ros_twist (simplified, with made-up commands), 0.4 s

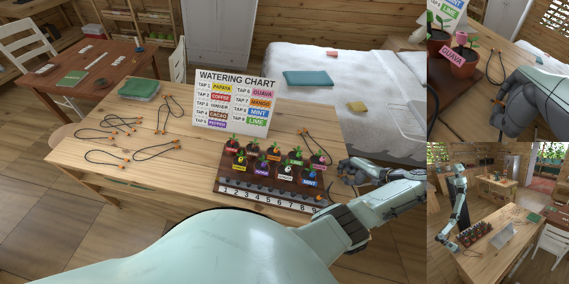R 585 -457 835, -2 22 -97, 98 21 2, 0, tips 22 41 128, 25 67 130, 8 53 82, -13 50 73. Base. Camera 102 18 1548, 59 15 -79, 25 -97 0

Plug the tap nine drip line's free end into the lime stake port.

twist: {linear: {x: -0.001, y: 0.001, z: 0.002}, angular: {x: 0.00, y: 0.00, z: 0.00}}
gripper: {position: 0.000}
thumb: {thumb_x: 0.000, thumb_y: 0.000, thumb_z: 0.000}
index: {index_x: 0.002, index_y: -0.003, index_z: -0.002}
middle: {middle_x: 0.001, middle_y: 0.003, middle_z: -0.009}
ring: {ring_x: 0.000, ring_y: 0.002, ring_z: -0.007}
cmd_vel: {linear: {x: 0.000, y: 0.000}, angular: {z: 0.000}}
